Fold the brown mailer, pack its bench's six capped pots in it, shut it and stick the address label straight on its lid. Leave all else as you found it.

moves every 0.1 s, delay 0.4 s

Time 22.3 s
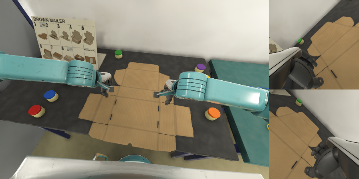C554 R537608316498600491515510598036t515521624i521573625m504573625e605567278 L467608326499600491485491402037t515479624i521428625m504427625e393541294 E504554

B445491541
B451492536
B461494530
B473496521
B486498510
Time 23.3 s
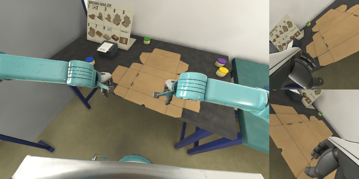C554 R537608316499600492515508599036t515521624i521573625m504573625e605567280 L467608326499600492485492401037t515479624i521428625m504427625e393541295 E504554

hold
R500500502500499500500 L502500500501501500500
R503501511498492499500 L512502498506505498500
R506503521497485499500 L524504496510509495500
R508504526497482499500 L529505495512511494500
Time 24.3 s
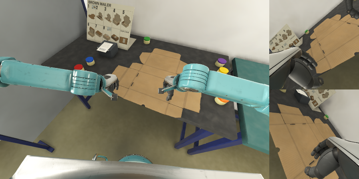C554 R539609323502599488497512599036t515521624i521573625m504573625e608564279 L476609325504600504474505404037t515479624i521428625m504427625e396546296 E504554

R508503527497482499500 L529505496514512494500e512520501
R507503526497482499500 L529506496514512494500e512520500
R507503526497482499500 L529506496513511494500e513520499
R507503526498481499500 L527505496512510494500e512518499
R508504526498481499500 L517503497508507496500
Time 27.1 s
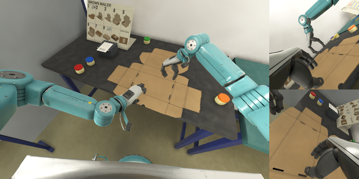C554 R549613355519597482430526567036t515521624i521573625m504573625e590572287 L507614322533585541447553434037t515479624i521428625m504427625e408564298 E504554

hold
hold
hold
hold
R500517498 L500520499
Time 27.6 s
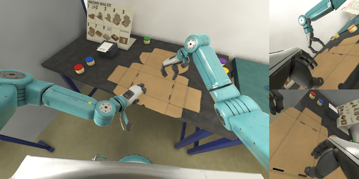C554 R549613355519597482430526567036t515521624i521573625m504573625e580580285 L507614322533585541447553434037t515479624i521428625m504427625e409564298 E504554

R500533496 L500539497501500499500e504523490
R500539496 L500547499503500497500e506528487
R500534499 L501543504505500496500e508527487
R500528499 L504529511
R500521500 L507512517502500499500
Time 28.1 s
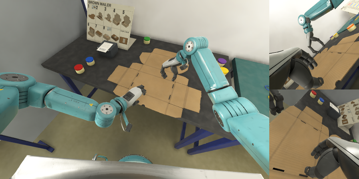C554 R549618355519596482430526567036t515521624i521573625m504573625e579581285 L507620322533585541447553434037t515479624i521428625m504427625e409566297 E504554

R500511500 L506503513501500499500
Ri500503502
hold
Ri501506502m500504501 L500499501
Ri501507502m500504501
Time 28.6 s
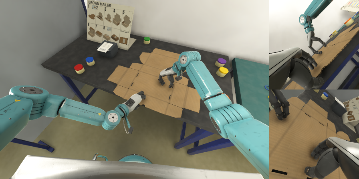C554 R548631355518597483430525567033t515521624i521569624m504570624e578586282 L509635327537581546449559437037t515479624i521428625m504427625e413577294 E504554

Ri501508502m500504502
Ri500509502 L501492503498500501500
Ri500510502 L502478505496500503500
Ri500510502 L505468510493500506500e502468520
Ri500511501 L509467516489500509500t500497500e510457526
Ri501512501m499504501 L512471522486500511500e517453527
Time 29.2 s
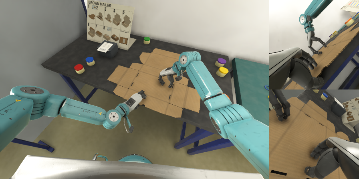C554 R548631355518597484430524567033t515521624i521568625m504572625e578586281 L509635328537581546449559437037t515479624i521428625m504427625e414577294 E504554

L514476526486501512500t500493500e524451525
Ri501513502 L515483529486501512500
L517489533486500511500t500491499
Ri501513502m500503502 L518496535486499511500t500490499
L518503536487500510500t501489498
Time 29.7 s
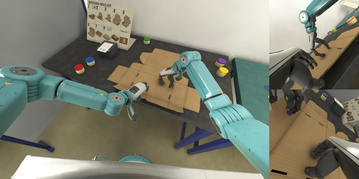C554 R548631355518597484430524567034t515521624i521569625m504572625e578586281 L512622333526591533443542429042t515484625i521428625m504427625e417561303 E504554

Ri501513501 L517510535489500508500t501489498e544492503
L515518532492500506500t502489498e540508499
Ri500514501 L511517524495500504500t501490499
Rm500502501 L506509513t501490499
Rm500501501 L499498498502500499500
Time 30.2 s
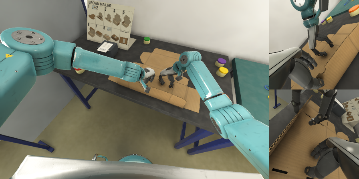C554 R549630355518597484430524567035t515521624i521571625m504573625e578586282 L519618348506599508437510423040t514482625i521428625m504427625e436541311 E504554

L491488482504500497500t502489499
L486485471505498494500
L485490465505496491500
L488497468503493489500t501498499
Ri501513502 L493501477499490487500t501501500
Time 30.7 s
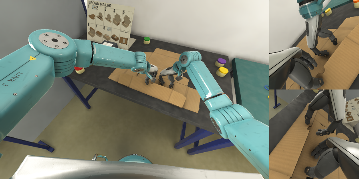C554 R549630355518597484430524567036t515521624i521572625m504574626e578586282 L523622356500600500437500422036t514479624i521428625m504427625e447543311 E504554

L497503483496488486500t501502500
L497503485495488486500t500504500
L498503488496491489500t499505501
Rm501500500 L499502495498495494500t499505501
Rm500500499
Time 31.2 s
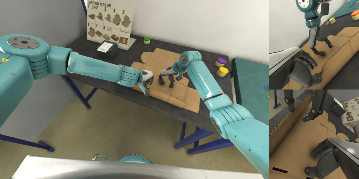C554 R549630355518597484430524567036t515521624i521572625m504573626e578586281 L517618341516598507446515417029t516472623i521428625m504427625e428547310 E504554

Ri501514501
hold
hold
Ri502514500m500499500
L501502501
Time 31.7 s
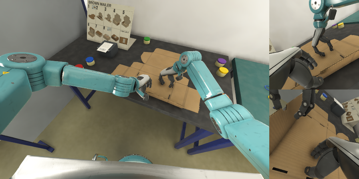C554 R549630355518597484430524567036t515521624i521572626m504573625e578586281 L517618335531595505461518410035t515478624i521428625m504427625e422556307 E504554

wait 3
R506493496496505500500 L503509500504501498500t500495500i500504500m500505500e501508498
R512478495495509502500i501513502 L506517498509502496500
R514474499494512504500i500503501 L508521496511503495500t500495500i500504500m500505500
R514482500493514506500i499491500 L508518496510503495500t500495500i500504500m500505500
R513490500492515508500i499488499 L505512498506501497500t500496500i500504500m500505500
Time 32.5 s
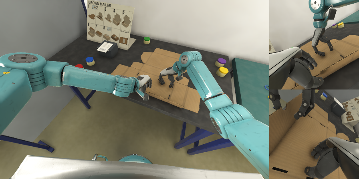C554 R549630355518597484430524567036t515521624i521573625m504572625e578586281 L517619335531595505460518410036t515478624i521428625m504427625e422556307 E504554

R513495500491515508500i499491499 Lt500496500i500504500m500505500
R513496501492515508500 L500501500t500496500i500504500m500505500
R513496501492515507500 Lt499496500i500504500m500505500
R513496501492515507500i500499500 Lt499495500i500505500m500505500
R513496501492515508500 Lt500495500i500505500m500505500
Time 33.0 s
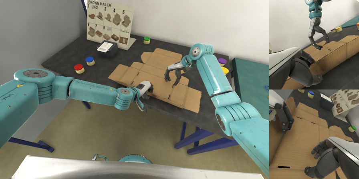C554 R555621353503595470444527578038t515521624i522577626m504572625e582584282 L521627334538591518459534416021t516471625i521434625m504435625e423567302 E504554

R513497500492515508500 Lt500495500i500505500m500505500
R513497500492515508500 Lt500495500i500505500m500505500
R512497500493514508500 Lt500495500i500505500m500505500
R512497500493514507500 Lt500500499i500505500m500501500
R513498499492515507500 Lt501492497i500504498m500503498
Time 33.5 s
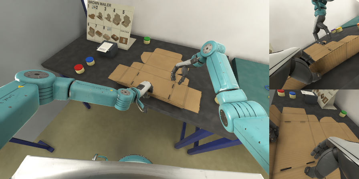C554 R561619353479588458463533587036t515521624i521573626m504572625e584581283 L521627334538591519459534415007t515464625i521441625m504443625e423568302 E504554

R513497500492515508500 Lt502480492i499510495m501507496
R512497499492515508500 Lt504469485i499516491m501510494
R512497499492515508500 Lt504468484i499518491m501511494
R513498499492515508500
R513497499492514508500
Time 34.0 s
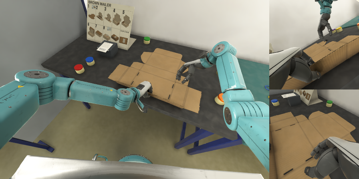C554 R567616353455577455482542589036t515521624i521572626m504572625e587580283 L520627334538591519459534415000t515462625i521447626m504446626e423568302 E504554

R512497499492514507500
R512497499492515507500
R512498498492515508500
R512498498492515508500
R512498498493515508500
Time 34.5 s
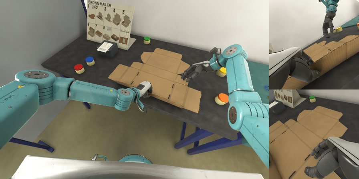C554 R573614353432562460499554584036t515521624i521572626m504572625e589580282 L520627334538591519459534416000t515459624i519448624m505447625e423568302 E504554

R511497498493515508500
R511497498492514508500
R512497498492514507500
R512497498492515507500
R511497498492515508500
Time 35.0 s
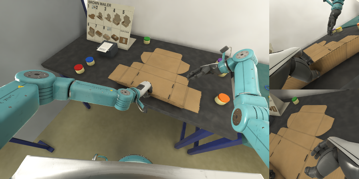C554 R578612352415546474513566574036t515521624i521572626m504572625e592581279 L521627334538591519459534416000t515459624i520448624m505447625e423568302 E504554

R510497498492515508500
R510498498493513508500
R506498499496508505500
hold
hold
